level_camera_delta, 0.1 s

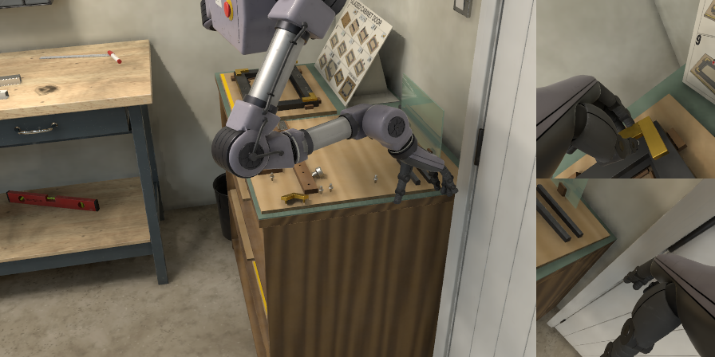R 319 750 1187, 2 100 -9, 92 2 39, 96, tips 15 -12 123, 26 105 124, 5 106 125, -16 106 122, -40 102 103. L 39 765 2204, 0 100 7, 13 6 -99, 12, tips 14 -33 124, 22 -60 125, 5 -60 125, -12 -43 56, -28 -40 51. Base. Camera 843, -2 51 86, 100 4 0

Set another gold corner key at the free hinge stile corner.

R500500500 L495515504500495501488t503478492i499512496m500509496r500500500l500500500 B500500500
